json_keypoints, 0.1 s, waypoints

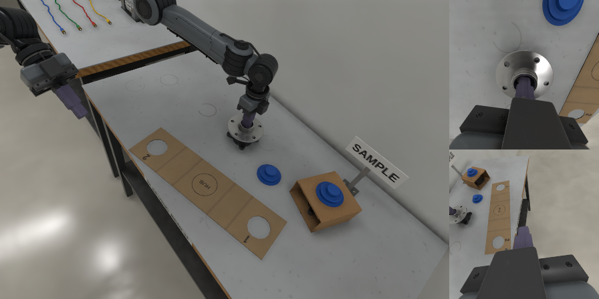R 446 90 246, 67 38 -64, 50 -87 0, 0. L 454 557 84, 0 0 -100, 40 -92 0, 0. Base. Camera 954 156 710, -52 35 -78, 40 91 14
{"right": {"points": [365.9, 44.5, 322.4, 440.8, 99.2, 245.6, 450.8, 81.8, 245.6]}, "left": {"points": [453.9, 557.0, 204.2, 457.7, 547.4, 84.2, 449.8, 565.8, 84.2]}, "base": [0.0, 0.0, 0.000]}

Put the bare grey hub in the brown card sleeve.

{"right": {"points": [366.5, 44.4, 322.2, 440.9, 99.2, 245.0, 451.0, 81.9, 245.0]}, "left": {"points": [453.0, 556.6, 197.1, 461.7, 537.9, 77.0, 445.3, 576.5, 77.1]}, "base": [0.0, 0.1, -0.001]}
